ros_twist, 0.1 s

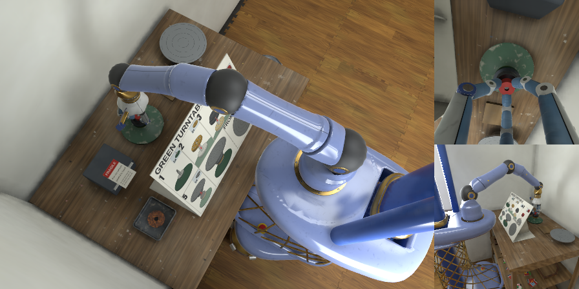R 639 93 89, 0 0 -100, 95 -32 0, 21, tips 0 -18 146, 17 9 145, -16 9 146. Base. Camera 228 406 1231, 12 -29 -95, -88 -48 4

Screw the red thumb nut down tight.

twist: {linear: {x: -0.005, y: -0.009, z: 0.007}, angular: {x: 0.00, y: 0.01, z: -2.08}}
gripper: {position: 0.006}
thumb: {thumb_x: 0.000, thumb_y: 0.000, thumb_z: 0.000}
index: {index_x: 0.000, index_y: 0.000, index_z: 0.000}
middle: {middle_x: 0.000, middle_y: 0.000, middle_z: 0.000}
cmd_vel: {linear: {x: 0.000, y: 0.000}, angular: {z: 0.00}}
